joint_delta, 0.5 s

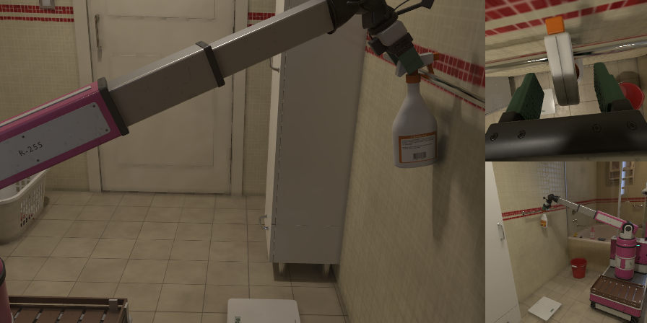R joints 73 112 197 249 -11 -74 16, 201 -992 1150, 0 -64 -77, -100 0 0, 65. Camera -891 -599 1302, 94 -2 -35, -1 -100 3

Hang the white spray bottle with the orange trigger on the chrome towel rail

R485538474473493458507527
